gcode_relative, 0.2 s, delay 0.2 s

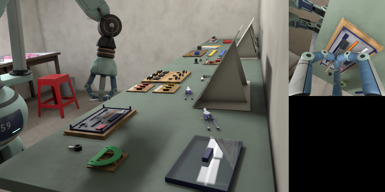R 349 165 62, -11 -25 -96, 98 11 -14, 3, tips 0 -13 132, 7 5 131, -5 4 132. Base. Camera 899 -492 316, -48 83 -28, 88 48 -7

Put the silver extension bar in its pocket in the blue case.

G91 G1 X0.0 Y0.0 Z0.0 A0.0 B0.0 C0.0 S0.0
